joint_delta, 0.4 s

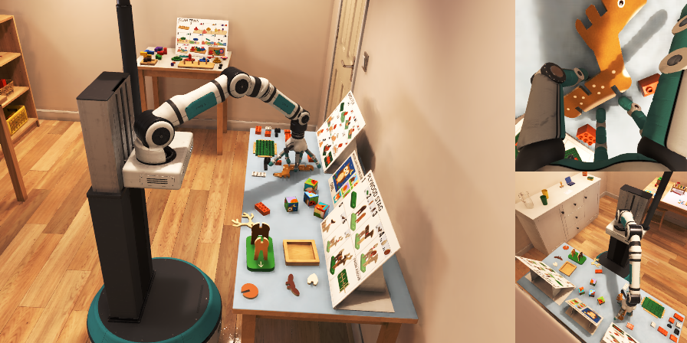R joints -35 63 64 0 53 -59, 616 395 19, 0 0 -100, -7 100 0, 65, tips 0 -44 146, 119 -39 123, 23 31 146, -23 31 146, -112 -36 129. Torso joints 644. Base. Camera 427 -1366 1048, 1 85 -52, 100 2 5

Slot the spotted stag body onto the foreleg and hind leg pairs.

R500504499500496500499t500500500i500500500m500500500r500500500l500500500 B500500500
